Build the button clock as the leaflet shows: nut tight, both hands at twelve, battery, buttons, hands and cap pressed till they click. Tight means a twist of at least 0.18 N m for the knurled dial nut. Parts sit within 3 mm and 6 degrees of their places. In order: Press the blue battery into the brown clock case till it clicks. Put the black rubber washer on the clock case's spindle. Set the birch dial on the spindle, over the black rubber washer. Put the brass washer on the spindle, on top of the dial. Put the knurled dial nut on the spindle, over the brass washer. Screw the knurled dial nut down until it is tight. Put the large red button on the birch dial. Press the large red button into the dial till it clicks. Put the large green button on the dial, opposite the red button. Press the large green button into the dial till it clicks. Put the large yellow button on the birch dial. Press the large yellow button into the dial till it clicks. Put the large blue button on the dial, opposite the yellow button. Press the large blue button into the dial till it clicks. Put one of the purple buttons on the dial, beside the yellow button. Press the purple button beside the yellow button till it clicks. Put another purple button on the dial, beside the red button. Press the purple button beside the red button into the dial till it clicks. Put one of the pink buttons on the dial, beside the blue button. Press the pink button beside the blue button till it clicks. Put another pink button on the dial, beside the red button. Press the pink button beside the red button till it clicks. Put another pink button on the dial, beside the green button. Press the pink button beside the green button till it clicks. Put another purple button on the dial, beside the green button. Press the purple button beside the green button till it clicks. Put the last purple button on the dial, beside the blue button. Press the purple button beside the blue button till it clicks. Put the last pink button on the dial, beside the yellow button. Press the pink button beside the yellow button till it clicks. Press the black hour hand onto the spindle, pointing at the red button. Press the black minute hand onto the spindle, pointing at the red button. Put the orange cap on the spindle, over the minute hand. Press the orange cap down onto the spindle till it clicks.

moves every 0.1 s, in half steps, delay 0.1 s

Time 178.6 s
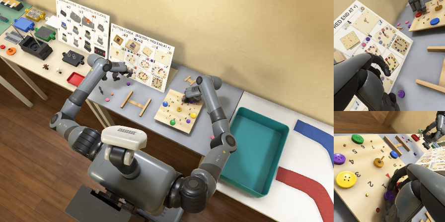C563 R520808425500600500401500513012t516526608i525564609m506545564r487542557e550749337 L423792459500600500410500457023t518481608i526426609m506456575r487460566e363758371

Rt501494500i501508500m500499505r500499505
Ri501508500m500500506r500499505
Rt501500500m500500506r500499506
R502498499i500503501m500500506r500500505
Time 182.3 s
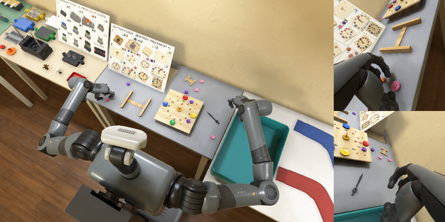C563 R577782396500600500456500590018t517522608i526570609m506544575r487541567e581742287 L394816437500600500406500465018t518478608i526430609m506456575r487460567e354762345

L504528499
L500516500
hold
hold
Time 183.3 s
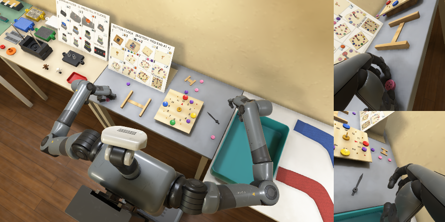C563 R577782396500600500456500590018t517522608i526570609m506544575r487541567e581742287 L395820437500600500406500465012t518474608i526434609m506456575r487460567e355763346

Li499505500
Lt499498500i499505500
Lt500501499i500501499r500500499
Lt500498498i500502498m500500497r500500497
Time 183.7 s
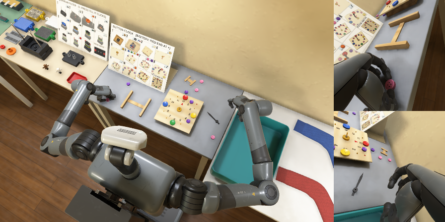C563 R577782396500600500456500590018t517522608i526570609m506544575r487541567e581742287 L395820437500600500406500465009t518473608i525438609m506456575r487460567e355763346

Lt501497499i500502498
Lt501495499i500504499m500500497r500500497
Lm500500497r500500497
Lt500497499i500505499m500500497r500500497
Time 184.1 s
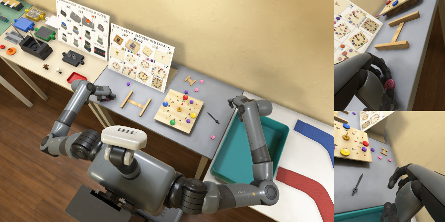C563 R577782396500600500456500590018t517522608i526570609m506544575r487541567e581742287 L395820437500600500406500465008t518472607i525438608m506456572r487460564e355763346

L502498499m500500497r500500497
L505480497t500497499m500500497r500500497
L513456494
L532430489m500500497r500499497
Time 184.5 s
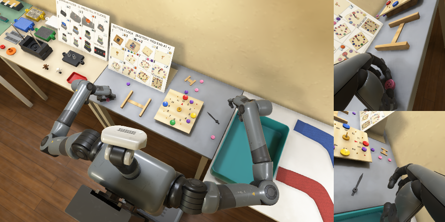C563 R577782396500600500456500590018t517522608i526570609m506544575r487541567e581742287 L396817437500600500406500465008t517472607i525438609m506456568r487460560e354762345

L556418483
L582436474m500500497
L603462469500500500500t501497499r500499499
L613484464
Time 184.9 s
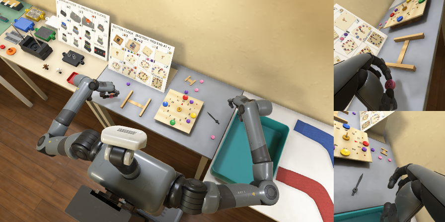C563 R577782396500600500456500590018t517522608i526570609m506544575r487541567e581742287 L410803432500600500407500464008t517472607i525438609m506456565r487459557e353760346

L616496463m500499499r500498499
L616500463
L616500463e529526532
Re501492498 L616500463e538530535
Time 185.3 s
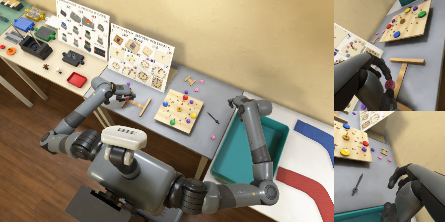C563 R577782396500600500456500590018t517522608i526570609m506544575r487541567e581742287 L435801425499600500407499464008t517472607i525438609m506455564r486457556e357764352

L616498463e544532540
L616498463e553534544
L614500464e561536544
L611504467e568536540
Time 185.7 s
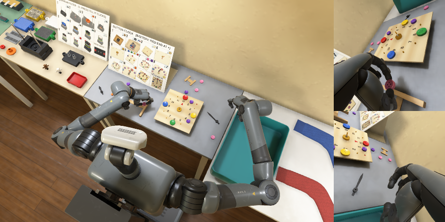C563 R577782396500600500456500590018t517522608i526570609m506544575r487541567e581742287 L458801418499600500407499464008t517472607i525438609m506455564r486457556e365769359

L600512470
L572520477
L543524484
L519516493
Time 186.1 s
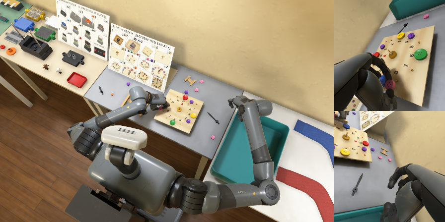C563 R577782396500600500456500590018t517522608i526570609m506544575r487541567e581742287 L480805411500600500407500465008t517472607i525438609m506455564r486457556e380777366

hold
hold
hold
hold
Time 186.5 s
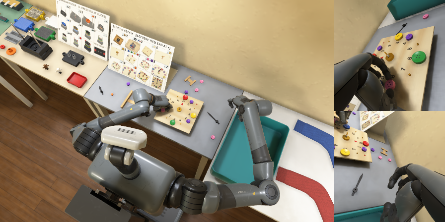C563 R577782396500600500456500590018t517522608i526570609m506544575r487541567e581742287 L481806411500600500406500465008t517472607i525438609m506455564r486457556e380777366

L502508501
L507514502
L505514503
L501512502
